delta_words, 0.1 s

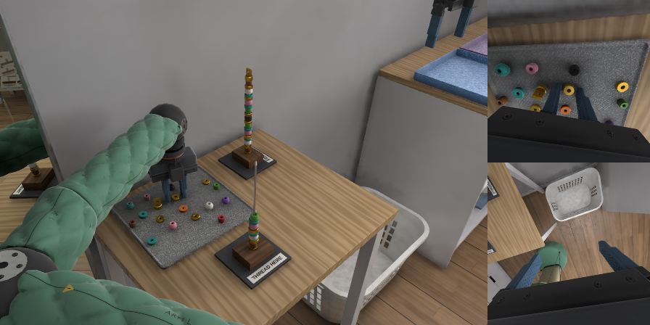R 481 349 972, 0 100 0, 80 0 60, 110. L -164 692 791, 0 100 0, 91 0 42, 29. Base. Camera 712, 1 60 80, 100 -1 0

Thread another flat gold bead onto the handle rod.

R right 0 L right 0 close 3 B500500500
